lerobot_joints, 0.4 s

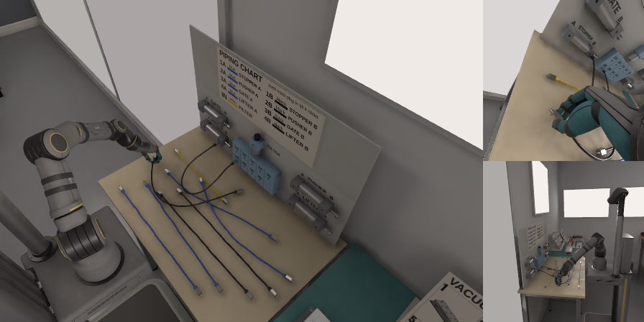R joints -82 44 -39 97 -12 44 96, 414 297 36, -3 5 -100, 82 -57 -5, 9, tips 13 30 104, 18 52 105, 4 51 105. Torso joints 569. Base. Camera 106 -616 1058, 43 49 -75, 76 -65 1
{"j1.pos": -81.8, "j2.pos": 43.6, "j3.pos": -38.6, "j4.pos": 97.2, "j5.pos": -12.0, "j6.pos": 44.2, "j7.pos": 96.3, "grip.pos": 11, "thumb_x.pos": 12.9, "thumb_y.pos": 30.1, "thumb_z.pos": 103.9, "index_x.pos": 17.7, "index_y.pos": 51.6, "index_z.pos": 104.9, "middle_x.pos": 3.7, "middle_y.pos": 51.2, "middle_z.pos": 105.0, "t1.pos": 569.1, "forward.pos": 0.0, "left.pos": 0.0, "turn_left.pos": 0.0}

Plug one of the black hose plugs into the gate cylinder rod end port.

{"j1.pos": -82.0, "j2.pos": 36.8, "j3.pos": -40.7, "j4.pos": 96.0, "j5.pos": -11.8, "j6.pos": 50.4, "j7.pos": 95.6, "grip.pos": 0, "thumb_x.pos": 13.9, "thumb_y.pos": 45.1, "thumb_z.pos": 98.9, "index_x.pos": 17.6, "index_y.pos": 41.7, "index_z.pos": 101.9, "middle_x.pos": 3.7, "middle_y.pos": 45.2, "middle_z.pos": 102.0, "t1.pos": 569.1, "forward.pos": 0.1, "left.pos": -0.1, "turn_left.pos": 0.0}
